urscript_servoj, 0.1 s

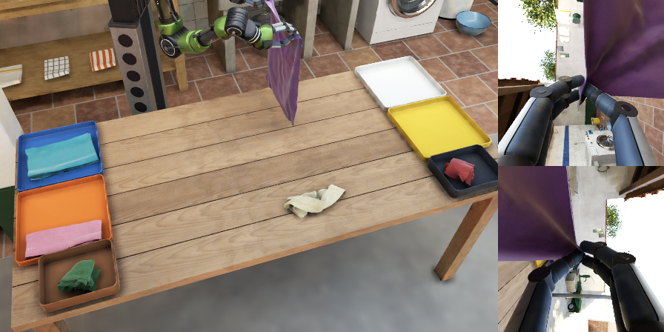R joints 29 4 124 35 -98 -41, 589 -298 468, 89 44 -11, 10 5 99, 0, tips 0 -5 146, 12 7 147, -12 7 147. L joints -54 -4 133 -32 -96 37, 472 -38 465, 99 -6 -11, -11 1 -99, 0, tips 0 8 146, 12 -4 147, -12 -5 147. Torso joints 810. Base. Camera 588 -1778 1393, -7 67 -74, 99 10 0
servoj([0.4987, 0.0775, 2.1610, 0.6102, -1.7070, -0.7070]) # right
rq_move(255) # right
set_thumb([0.000, -0.005, 0.146]) # right
set_index([0.012, 0.007, 0.147]) # right
set_middle([-0.012, 0.007, 0.147]) # right
servoj([-0.9466, -0.0733, 2.3205, -0.5662, -1.6808, 0.6529]) # left
rq_move(255) # left
set_thumb([0.000, 0.008, 0.146]) # left
set_index([0.012, -0.004, 0.147]) # left
set_middle([-0.012, -0.005, 0.147]) # left
set_torso([0.810])
set_base([0.000, 0.000, 0.0000])

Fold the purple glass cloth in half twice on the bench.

servoj([0.4752, 0.0508, 2.1426, 0.5763, -1.6579, -0.7093]) # right
set_thumb([0.000, 0.004, 0.142]) # right
set_index([0.012, -0.001, 0.144]) # right
set_middle([-0.012, -0.002, 0.144]) # right
servoj([-0.9035, -0.1096, 2.2987, -0.5269, -1.6159, 0.6459]) # left
set_thumb([0.000, 0.005, 0.144]) # left
set_index([0.012, 0.001, 0.145]) # left
set_middle([-0.012, -0.002, 0.145]) # left
